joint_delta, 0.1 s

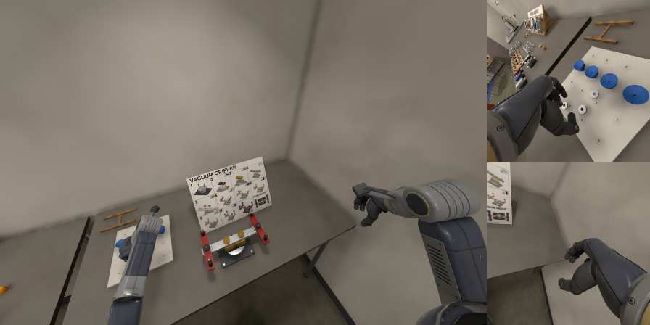R joints 82 51 -54 123 42 -105 27, 393 -391 366, 0 0 -100, 92 -39 0, 44, tips 15 18 124, 24 76 125, 6 76 125, -10 40 66, -22 39 59. L joints 34 20 -28 73 -27 -87 84, 462 413 77, 0 0 -100, 0 -100 0, 22, tips 17 -21 107, 16 -73 108, 6 -43 74, -10 -40 66, -21 -39 60. Torso joints 777. Base. Camera 119 -6 801, 79 -5 -61, -7 -100 0

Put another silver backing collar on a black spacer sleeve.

R501500500500500500500501t500500500i500500500m500501500r500500500l500500500 L482510508435499519563501t500500500i501500500m500500500r500500500l500500500
